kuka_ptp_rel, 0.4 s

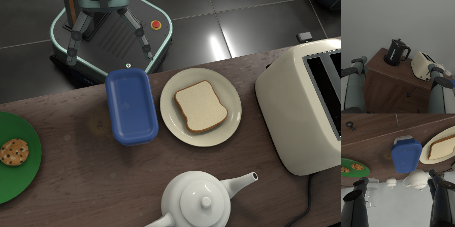R joints -56 47 137 -17 -73 12, 259 -435 161, 43 -50 -76, 80 59 6, 126, tips 0 -75 146, 12 74 147, -12 74 147. L joints 11 26 74 109 -52 22, 630 264 253, 70 -71 -12, -64 -69 34, 126, tips 0 75 145, 12 -74 147, -12 -74 147. Torso joints 851. Camera 435 -712 777, -2 35 -94, 87 47 16

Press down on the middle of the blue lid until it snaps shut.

END
